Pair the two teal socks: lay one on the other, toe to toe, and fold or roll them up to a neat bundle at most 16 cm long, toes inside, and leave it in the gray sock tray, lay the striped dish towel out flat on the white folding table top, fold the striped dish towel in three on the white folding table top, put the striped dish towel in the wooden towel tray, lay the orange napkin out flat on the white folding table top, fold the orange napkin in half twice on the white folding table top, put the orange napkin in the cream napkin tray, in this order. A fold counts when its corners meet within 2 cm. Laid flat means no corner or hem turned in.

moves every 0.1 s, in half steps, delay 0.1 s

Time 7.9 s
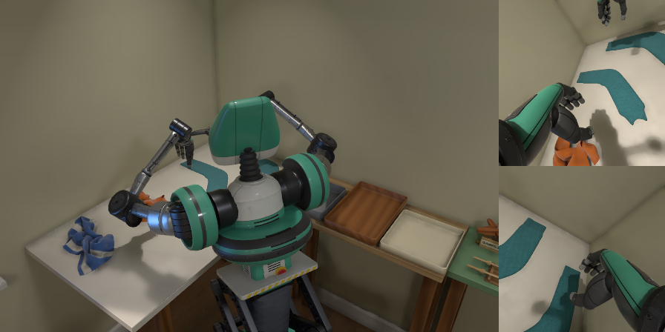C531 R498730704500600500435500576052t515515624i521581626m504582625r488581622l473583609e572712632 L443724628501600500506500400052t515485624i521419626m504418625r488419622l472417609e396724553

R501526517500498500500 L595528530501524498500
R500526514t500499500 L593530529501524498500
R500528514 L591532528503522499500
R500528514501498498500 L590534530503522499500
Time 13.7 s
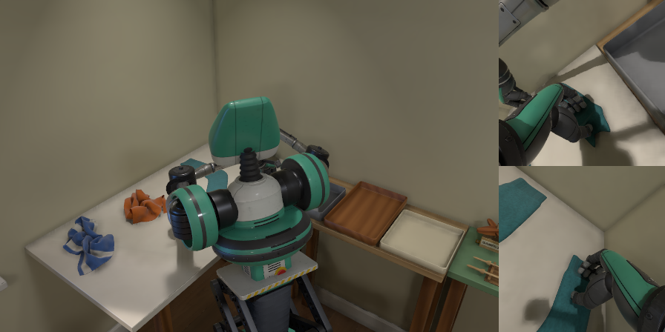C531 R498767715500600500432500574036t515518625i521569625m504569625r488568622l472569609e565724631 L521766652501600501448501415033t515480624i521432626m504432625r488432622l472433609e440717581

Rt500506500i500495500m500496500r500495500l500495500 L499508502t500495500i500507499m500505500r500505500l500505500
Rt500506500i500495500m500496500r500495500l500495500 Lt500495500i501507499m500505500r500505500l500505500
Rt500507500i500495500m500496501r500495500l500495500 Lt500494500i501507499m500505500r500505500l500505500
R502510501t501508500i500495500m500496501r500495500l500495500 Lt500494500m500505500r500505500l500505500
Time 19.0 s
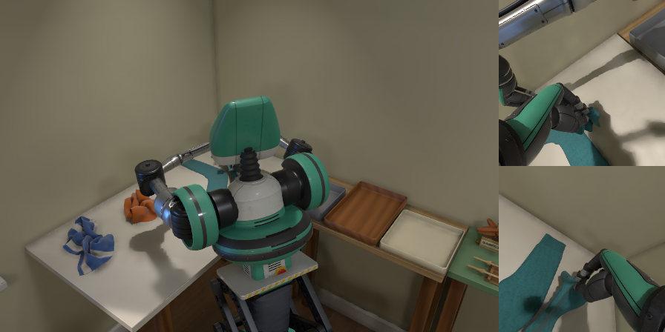C531 R463749703497600502428496570000t516534624i522548625m507548624r488547622l472549609e548719634 L488748648500600499453499412000t514461624i522448626m501450625r488453622l472451609e413706572

R445502507512498510500 L455500507500498500500
R451504502511498512500 L460500503500498500500
R456506498511498512500 L465502499500498500500
R460506496511498512500 L468502494500498500500
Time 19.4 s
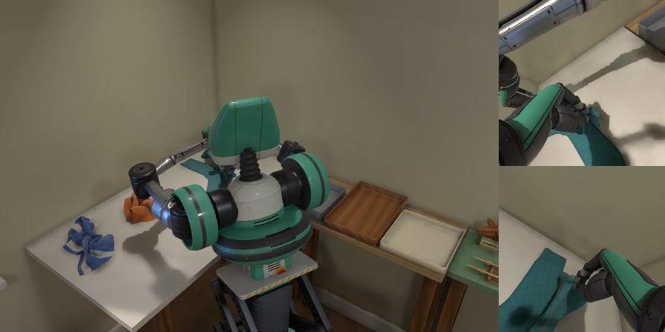C531 R451750704489599510428485568000t516534624i522548625m507548624r488547622l472549609e542720633 L479749650500600499454500411000t514461624i522448626m501450625r488453622l472451609e409707568

R466506490512498510500 L470502490500498500500
R469510485509498508500 L473504487500496500500e477496480
R475518479502498501500 L479508477500498500500
R480526473494500494500 L484512466
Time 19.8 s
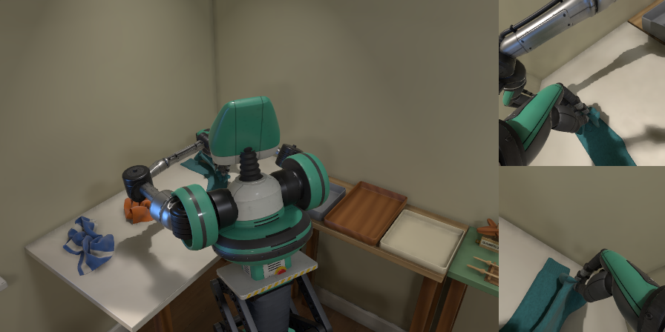C531 R444752702483597516428476565000t516534624i522548625m507548624r488547622l472549609e540723633 L472750647501600500456500410000t514461624i522448626m501450625r488453622l472451609e404707565

R485536464490500489500 L489522457
R490540465490500489500 L493526455
R492536471490500489500 L492530464
R496528481489500488500 L491532477
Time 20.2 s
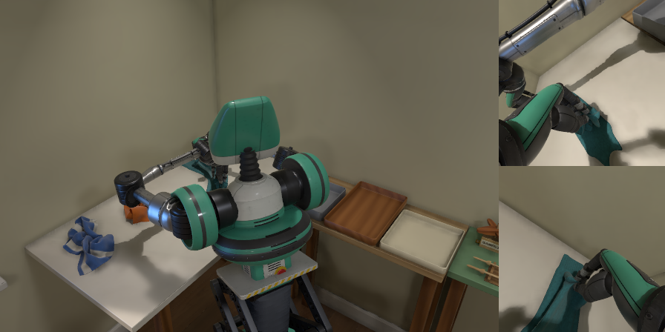C531 R441760695490599510427486566000t516534624i522548625m507548624r488547622l472549609e537725631 L470754638501600500456500410000t514461624i522448626m501450625r488453622l472451609e398709559

R498518489489500488500 L485534493
R497512493489500491500 L482532505
R499508497491500492500 L486526510
R498504499494500494500 L491520511
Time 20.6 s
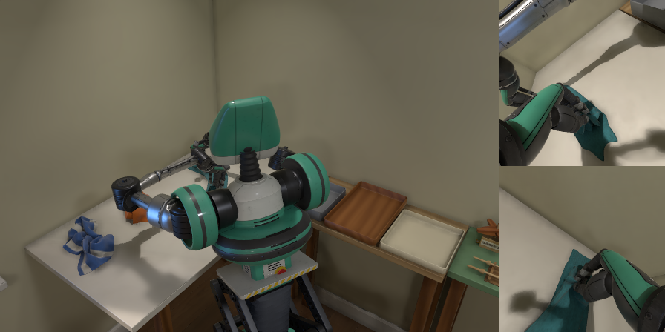C531 R440764692498600502426497567000t516534624i522548625m507548624r488547622l472549609e532724631 L467762638501600499456500410000t514461624i522448626m501450625r488453622l472451609e396713556

R500500500498500496500
hold
hold
L500500500
hold
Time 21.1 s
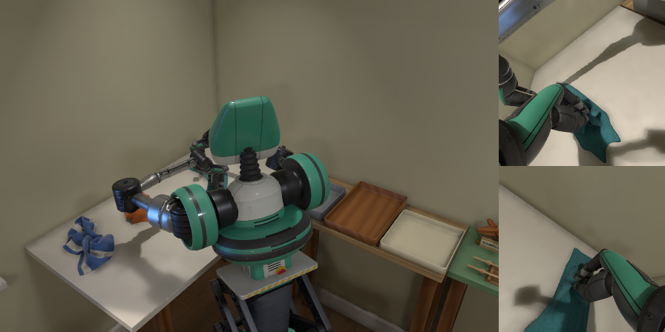C531 R441764692500600500426500567000t516534624i522548625m507548624r488547622l472549609e530723630 L466764639500600500456500410000t514461624i522448626m501450625r488453622l472451609e396714556

Rt504539480i497479489 Lt506461478i497523488r500499500
R497500501t502528488i498491495m498499498r499508501l498507501 L499500497t504475488i498512495m502502498r499491501l498492502
R493500503t500501498i500517502m497518501r499525502l497523502 L497500493t502503499i499488501m502484501r498477502l497477502
R492500505t499480500i500529501m498532502r499531501l500531500 L498500492t501524500i500474500m501473501r499469501l500470500
R492500505t499473501i501530500m499527501r500523499l502526499 L497502493t501530501i499475500m501473500r500478499l501477499
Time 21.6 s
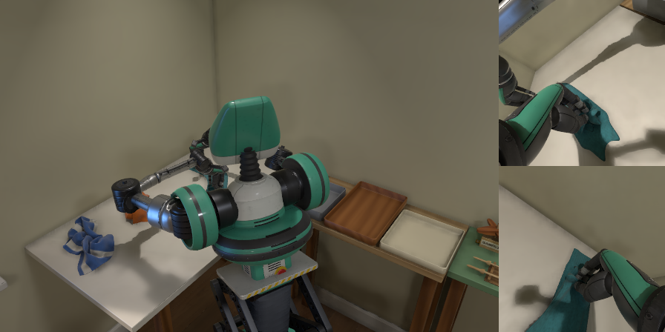C531 R440764693500600500426500567004t516537623i521556626m505557625r486562624l469563611e529723630 L466764638500600500456500410003t514460623i521443627m503441626r486439624l470437611e396714556

R493500503t499476501i500521499r501509498 L497502493t500526500i500480498m501482499r502490498l502488499
R495502504t500491500i500509499m500507499r501506498l501506499 L497500493t500511500i500491499m501493499r501493498l502493499
R494502506t500499500i500502500m500503500 L497500493t500502500l501496499
R492500505 L498502492i500499500r500496500
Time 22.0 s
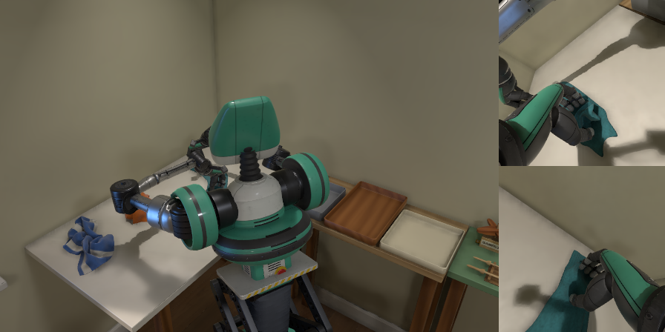C531 R438765694500600500426500567055t515511624i521582625m504581625r487579622l472583610e526722629 L465764637500600500456500410055t515489624i521419625m504419625r487420622l472418610e395714554

R492500505 L498502492
R494500506 L497500493
R492500505 L497500493500502500500
R493502503 L497502493
